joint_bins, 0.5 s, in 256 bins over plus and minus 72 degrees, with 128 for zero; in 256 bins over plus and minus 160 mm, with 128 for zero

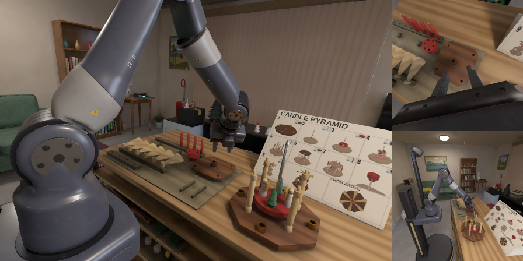R joints 19 38 96 50 38 -96, 557 -55 1012, 43 35 -83, 64 -77 0, 44. Torso joints 589. Base. Camera -52 -377 1287, 77 57 -30, 61 -79 7

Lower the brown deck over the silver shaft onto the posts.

119 140 120 134 126 122 102 128 128 128 128
